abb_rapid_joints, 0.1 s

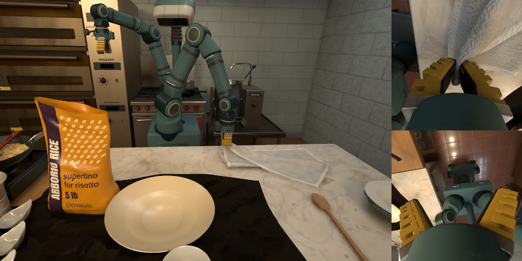R joints -43 19 6 77 -15 99 49, 390 48 448, 0 0 -100, 0 -100 0, 87. L joints 36 -24 -107 135 -14 26 46, -224 356 54, 0 0 -100, -1 100 0, 2. Torso joints 129. Camera 5 1302 490, -8 -93 -36, -100 8 2
T_ROB_R: MoveAbsJ [-43.5,19.1,6.0,76.9,-15.0,99.3,49.0], vmax, fine, tool0;
T_ROB_R: g_MoveTo 87.0;
T_ROB_L: MoveAbsJ [36.0,-24.3,-106.9,135.3,-14.5,26.2,45.9], vmax, fine, tool0;
T_ROB_L: g_MoveTo 2.4;
Set_torso [128.7];

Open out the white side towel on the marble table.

T_ROB_L: g_MoveTo 2.8;
